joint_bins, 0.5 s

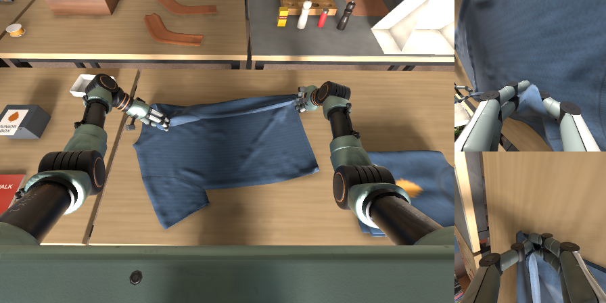R joints 35 9 52 22 -50 155, 740 -294 812, 63 13 -77, -74 -19 -64, 0, tips 0 -4 141, 12 6 144, -12 9 145. L joints 41 14 42 48 -93 -114, 604 238 817, -1 -61 -79, 22 77 -60, 0, tips 0 4 142, 12 -8 145, -12 -8 145. Torso joints 726. Base. Head 0 60. Camera 121 0 1470, 49 0 -87, 0 -100 0

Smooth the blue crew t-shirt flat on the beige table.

128 128 127 128 128 128 0 128 128 128 128 128 128 128 128 128 130 128 124 127 129 127 0 128 128 128 128 128 128 128 128 128 128 128 128 128 128 128
